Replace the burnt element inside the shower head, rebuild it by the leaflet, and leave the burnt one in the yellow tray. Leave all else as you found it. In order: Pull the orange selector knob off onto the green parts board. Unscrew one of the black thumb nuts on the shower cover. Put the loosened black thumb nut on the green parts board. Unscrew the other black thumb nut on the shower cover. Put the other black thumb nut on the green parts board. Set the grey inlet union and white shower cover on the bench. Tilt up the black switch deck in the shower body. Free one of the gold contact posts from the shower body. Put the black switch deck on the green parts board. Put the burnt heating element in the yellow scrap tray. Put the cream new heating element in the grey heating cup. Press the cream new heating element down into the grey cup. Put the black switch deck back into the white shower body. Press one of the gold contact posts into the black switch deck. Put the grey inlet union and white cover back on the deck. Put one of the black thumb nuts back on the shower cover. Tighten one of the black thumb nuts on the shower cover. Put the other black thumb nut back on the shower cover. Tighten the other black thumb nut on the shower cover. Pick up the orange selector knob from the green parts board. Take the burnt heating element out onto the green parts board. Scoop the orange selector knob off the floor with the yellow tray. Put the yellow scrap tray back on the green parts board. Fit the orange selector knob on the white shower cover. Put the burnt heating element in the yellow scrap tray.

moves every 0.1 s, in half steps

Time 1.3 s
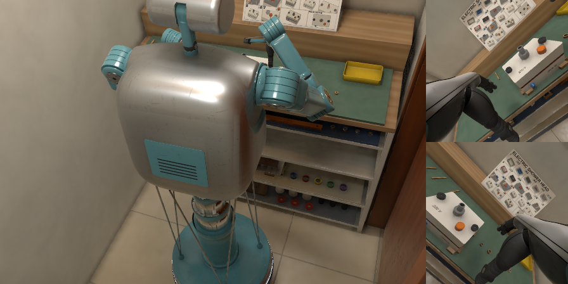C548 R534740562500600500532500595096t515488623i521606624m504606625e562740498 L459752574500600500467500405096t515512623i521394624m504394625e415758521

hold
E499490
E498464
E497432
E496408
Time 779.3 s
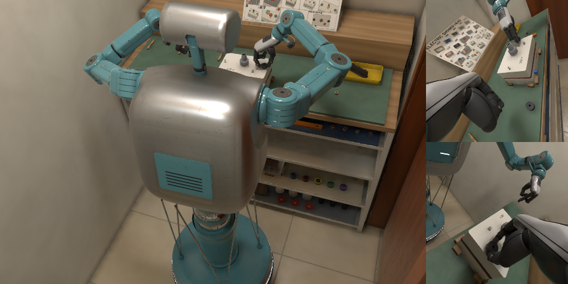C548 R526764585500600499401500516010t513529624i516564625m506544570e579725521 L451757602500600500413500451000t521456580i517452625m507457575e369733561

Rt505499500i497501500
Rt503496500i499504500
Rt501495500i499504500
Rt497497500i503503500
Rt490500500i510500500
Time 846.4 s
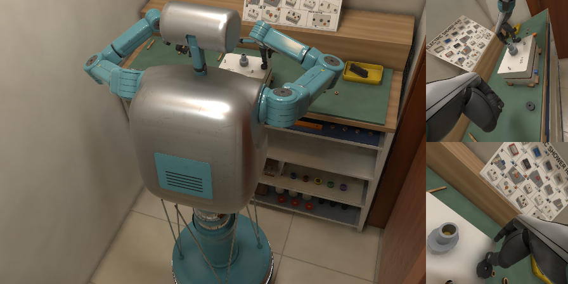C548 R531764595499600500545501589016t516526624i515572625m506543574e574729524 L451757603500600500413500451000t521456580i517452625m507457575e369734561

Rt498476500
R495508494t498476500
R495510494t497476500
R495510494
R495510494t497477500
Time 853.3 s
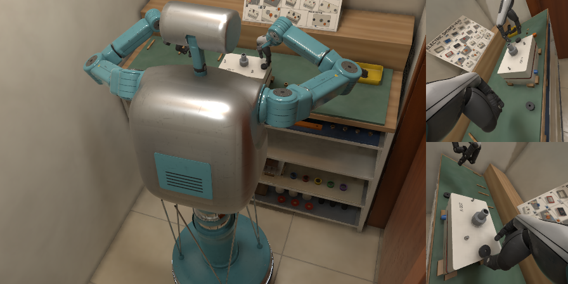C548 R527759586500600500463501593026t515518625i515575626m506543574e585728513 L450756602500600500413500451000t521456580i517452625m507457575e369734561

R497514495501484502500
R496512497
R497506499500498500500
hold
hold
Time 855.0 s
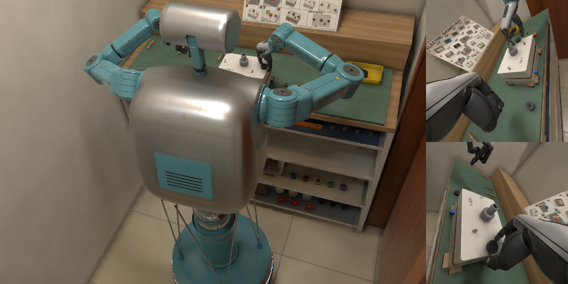C548 R527765585500600500456500590026t515518625i515575626m506543574e587730511 L451756602500600500413500451000t521456580i517452625m507457575e369734561

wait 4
R501502502t501503500i500498500
R499502503498502501500t500507499i500495499
Rt500504500i500498500
R498500501t500504499i500497500
Rt501508498i501493499m500500498
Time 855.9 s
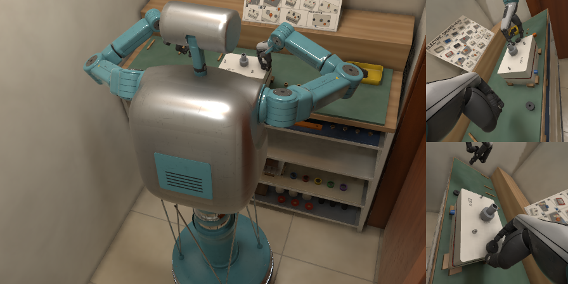C548 R527765585500600499456501590019t515524624i515572625m506543574e586730511 L451756602500600500413500451000t521456580i517452625m507457575e369734561

Rt500501500i500499500m500501500
Rt500505499i500495499m500500499
Rt499496501i499502501m500500501
Rm500500501
Rt500497501i500497501
Ri500495500
Ri500493500
Rt500501500
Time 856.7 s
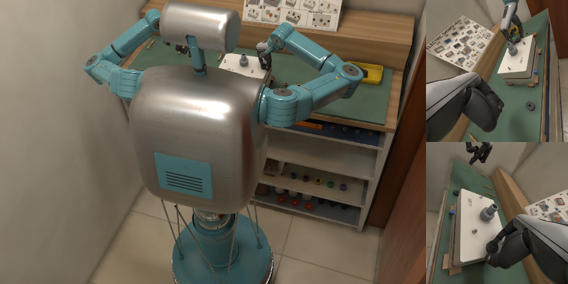C548 R527765585500600499456501590016t515523625i515565626m506544574e586730511 L451757602500600500413500451000t521456580i517452625m507457575e369734561

Rt501507499i501494499
Rt501515497i502488496m500500497
Rt502520495i503483494
Rt501513497i502488496m500500497
Rm500500497
Rt501513497i502488496m500500497
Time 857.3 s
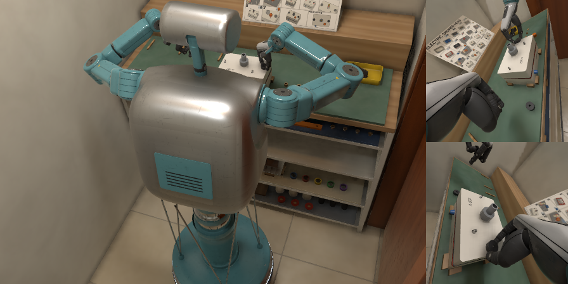C548 R527765585500600499456501590010t515528624i516562625m506544571e586730511 L451757602500600500413500451000t521456580i517452625m507457575e369734561

Rt501515496i502486495m500500497
Rt501517495i502484494m500500497
Rt502518495i503483494m500500497
Rm500500497
Rm500500497
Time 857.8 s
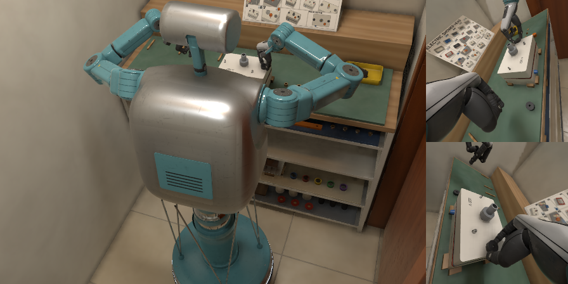C548 R527765585500600499456501590009t515528624i516562625m506544565e586730511 L451757602500600500413500451000t521456580i517452625m507457575e369734561

Rm500500497
hold
Rt502517495i502484495m500501499
Rt502515495i501486495m500501499
Rt502514496i501487496
Rt502513496i502488496
Rt502512497i502488496
hold
Ri502489497
Rt502512497
hold
Rt502511497
R500500500500502500500i501489496
R499500498500506500500
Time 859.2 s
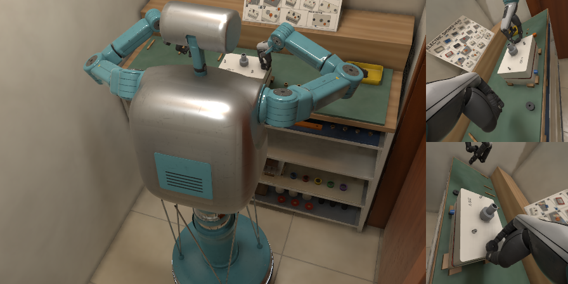C548 R527765585500600499457501590010t515528624i515562625m506545562e586730511 L451757602500600500413500451000t521456580i517452625m507457575e369734561

R497500499500512500500
R497500499500518500500
R497500499500520500500
R499500498500522500500
R499502498500522500500
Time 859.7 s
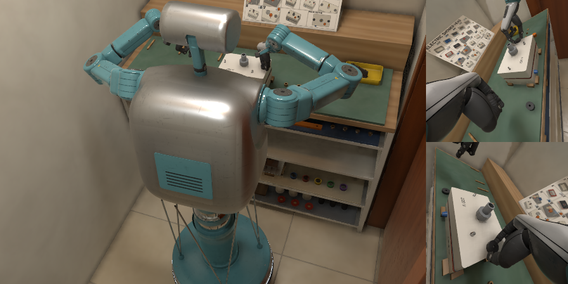C548 R527765585499600499473500596010t513528624i515562625m506545562e586730512 L451757602500600500413500451000t521456580i517452625m507457575e369734561

R500502500500522500500
R500502500500518500500t503511497i502489497
R499500498500514500500
R499500498500510500500
R500500500500508500500
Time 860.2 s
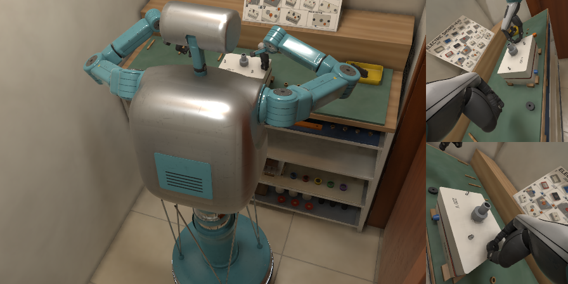C548 R527765585499600500486500599007t514531623i516561625m506545562e585731513 L451757602500600500413500451000t521456580i517452625m507457575e369734561

R500500500500506500500
R500500500500506500500t502507498i501491497
R500500500500510500500t501503500i501494499
R500500500500516500500t500502500i500496499m500500502
R499502498500522500500
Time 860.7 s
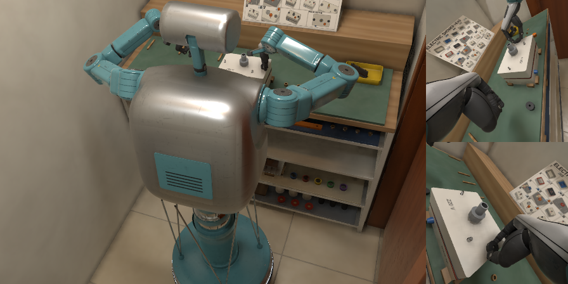C548 R527765585499600500496500600008t514530624i516561625m506545563e584731514 L451757602500600500413500451000t521456580i517452625m507457575e369734561

R499502498500522500500m500500503
R500500500499522498500t502504499i501495498
R500502500499522498500t502505499i501493498m500500501
R500502500500522500500t502506499i501492498m500500499
R499500498500522500500i501494499
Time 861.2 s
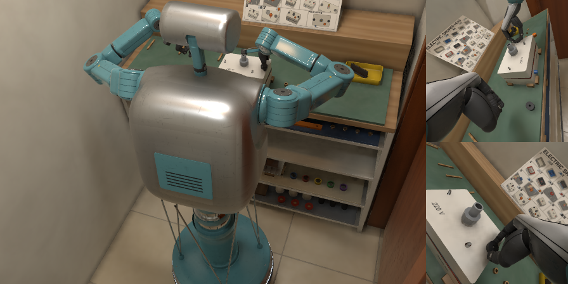C548 R527765585499600500515500599008t513530624i516561625m507545565e581732517 L451756602500600500413500451000t521456580i517452625m507457575e369734561

R499500498500522500500t502507498i501493498m500500498
R498502501500520500500t503508498i501491497
R498502501500518500500t504509498i501490497e490496511
R498500501500516500500t503511498i501489497
R498500501500510500500
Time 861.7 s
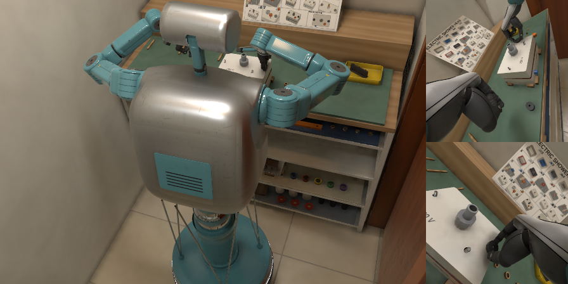C548 R527765585499600500532500595007t512531624i516560625m507545563e578732519 L451756602500600500413500451000t521456580i517452625m507457575e369734561

Rm500500499
Rt504510497
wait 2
R496500502500504500500
R496500502500510500500
R496500502500514500500
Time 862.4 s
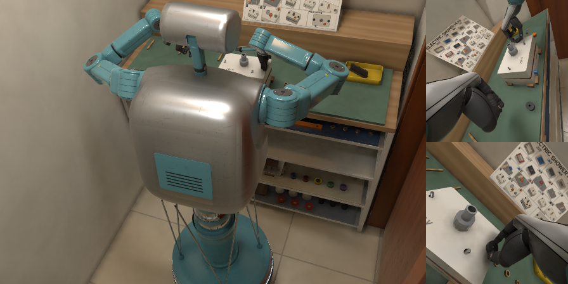C548 R527765585499600500536500593007t512530624i516560625m507545562e577732520 L451756602500600500413500451000t521456580i517452625m507457575e369734561

R498500501500516500500
R498500501500518500500
R496500502500518500500
R496500500500518500500
R496500500500520500500
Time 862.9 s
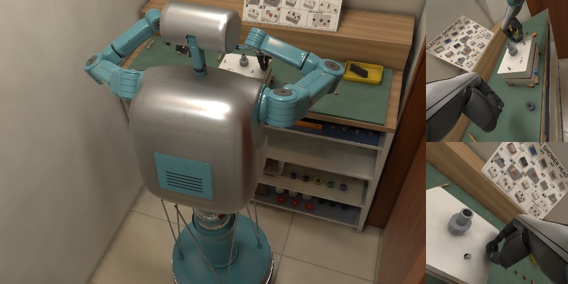C548 R527765585500600500550500587007t511531624i516560625m507545562e574733523 L451756602500600500413500451000t521456580i517452625m507457575e369734561

R496500500500520500500
R496498502501518502500
R496498502501514502500t505511497i502488496e491492509
R496498502500512500500
hold
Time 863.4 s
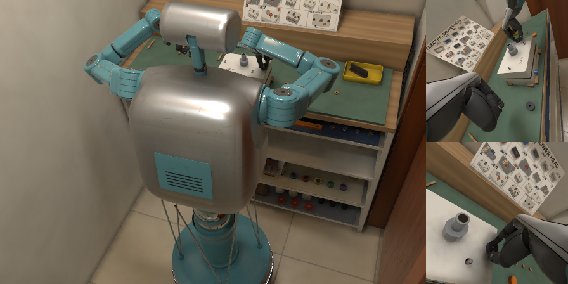C548 R527765585499600501562500578007t512531624i516560625m507545562e571732525 L451756602500600500413500451000t521456580i517452625m507457575e369733561

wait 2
Rt502506499i501494498
Rt499500500i500499500
Rt500499500i500501500
Rt501498500i500501500
Rt501498500i500502500
Rt501497500i500502500
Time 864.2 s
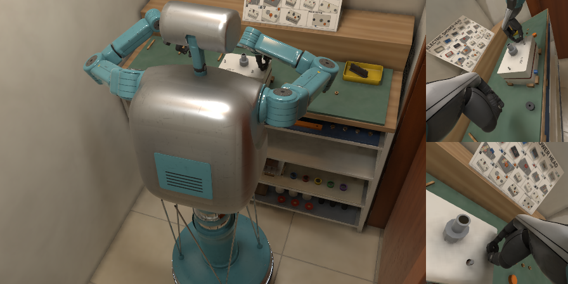C548 R526765585499600501563500578010t511528624i515563626m507545562e570732525 L450756602500600500413500451000t521456580i517452625m507457575e369734561

Rt502492500i500510499m500499504
Rt503492501i500510500m500499506
Rt503495501i500508500m500501507
Rm500500506
Rm500500506
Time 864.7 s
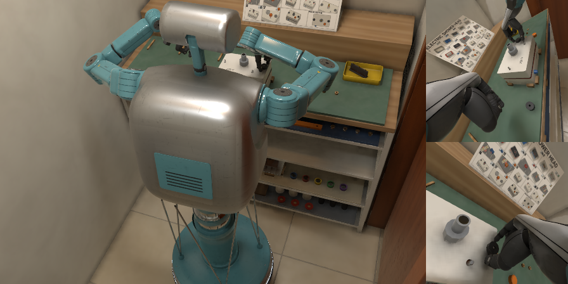C548 R526765585499600501563500578023t514521625i515573625m507545570e570732525 L451756602500600500413500451000t521456580i517452625m507457575e369734561

Rt501500500
hold
hold
R500500500500480500500e518492491
R500502500500444500500
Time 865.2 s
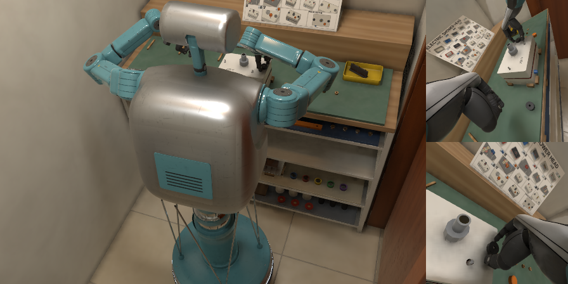C548 R526765585499600500559500581023t515521625i515573625m507544574e572732525 L450757602500600500413500451000t521456580i517452625m507457575e369734561

R502502499500418500500
R502500499500408500500
R500502500500406500500e553488448
R499502498501406502500
R499502498501406502500
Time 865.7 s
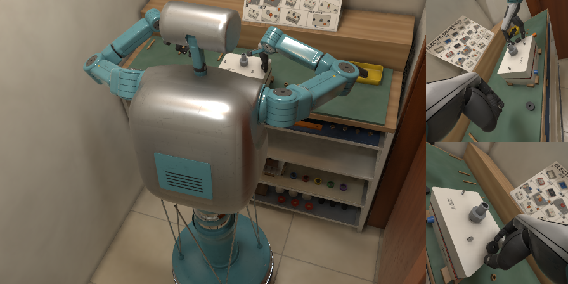C548 R526765585500600500485500599023t515521625i515573625m507544574e585729513 L450756602500600500413500451000t521456580i517452625m507457575e369733560

R500502500501404502500
R501500502501404502500
R501500502500406500500
R499500503500406500500
R498500501500406500500
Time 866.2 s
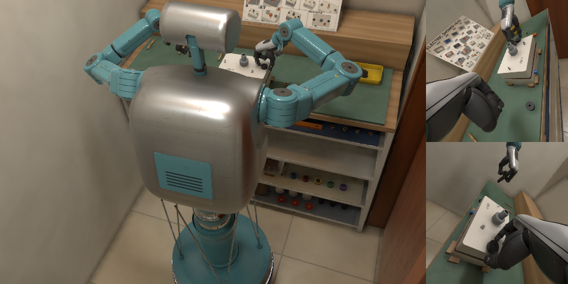C548 R527765585500600500416500554023t515521625i515573625m507544574e585728514 L451756602500600500413500451000t521456580i517452625m507457575e369733561

R498500501501426502500
R498500501501462502500
R500498500500488500500
hold
hold
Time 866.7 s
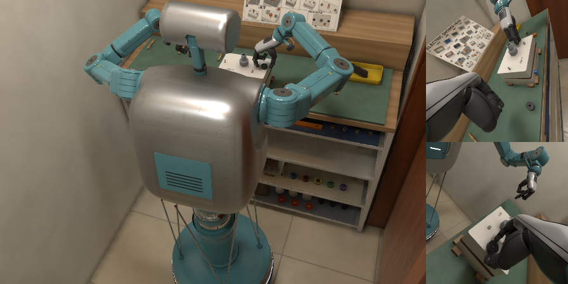C548 R526765585499600500403499523023t515521625i515573625m507544574e580728519 L451756602500600500413500451000t521456580i517452625m507457575e369733561

R500502500
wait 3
Rt500503500i500497500
Rt500506500i500495500
Ri500495500
Rt500505500i500495500
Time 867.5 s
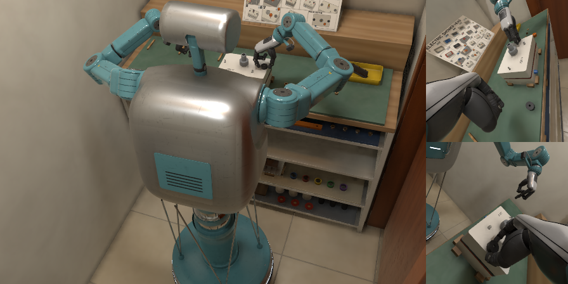C548 R526765585499600500403499523015t515526625i515569626m507544574e580728519 L451756602500600500413500451000t521456580i517452625m507457575e369733561

Rt500505500i500495500
Rt500505500i500494500
Rt500502499i500497499
Rt500506498i501494498m500500499
Rt500508498i501492498m500500497
hold
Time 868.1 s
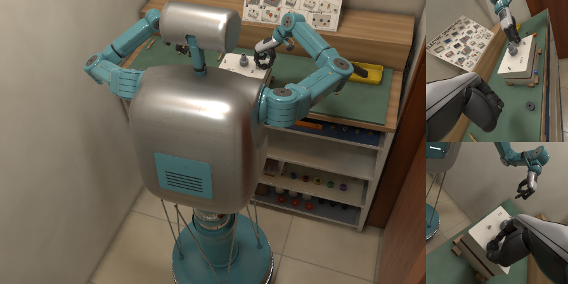C548 R526765585499600500403499523008t515531624i515564625m507544572e580728519 L451757602500600500413500451000t521456580i517452625m507457575e369733561

Rm500500497
Rm500500497
Rm500500497
Rm500500497
hold
Rm500500497
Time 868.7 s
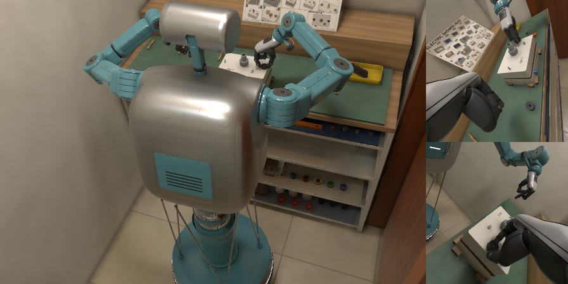C548 R526765585499600500403499523008t515531624i515564625m507544567e580728519 L451757602500600500413500451000t521456580i517452625m507457575e369733561

R500500500500512500500
R500500500500534500500
R500500500500550500500
R500500500500556500500
R500500500500556500500e524492476
